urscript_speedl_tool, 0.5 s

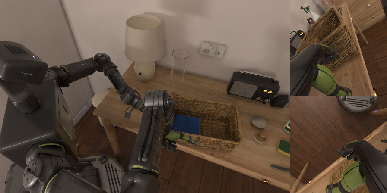R 117 573 292, 79 59 -17, -57 81 14, 79, tips 14 0 124, 21 94 126, 4 94 125, -13 95 122, -27 94 107. L 43 800 543, 25 97 -6, -94 25 21, 79, tips 15 1 125, 21 -94 126, 4 -94 126, -13 -94 122, -28 -95 107. Camera 863, -2 73 68, 100 3 0

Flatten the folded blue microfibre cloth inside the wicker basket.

speedl(in_tool([-0.001, 0.000, 0.001, 0.00, 0.00, 0.00]), a=5) # right
rq_move(44) # right
set_thumb([0.000, 0.000, 0.000]) # right
set_index([0.000, 0.000, 0.000]) # right
set_middle([0.000, 0.000, 0.000]) # right
set_ring([0.000, 0.000, 0.000]) # right
set_little([0.000, 0.000, 0.000]) # right
speedl(in_tool([-0.008, -0.073, 0.018, 0.00, 0.00, 0.00]), a=5) # left
rq_move(42) # left
set_thumb([0.000, 0.000, 0.000]) # left
set_index([0.000, 0.000, 0.000]) # left
set_middle([0.000, -0.003, -0.002]) # left
set_ring([0.000, 0.000, 0.000]) # left
set_little([0.000, 0.000, 0.000]) # left
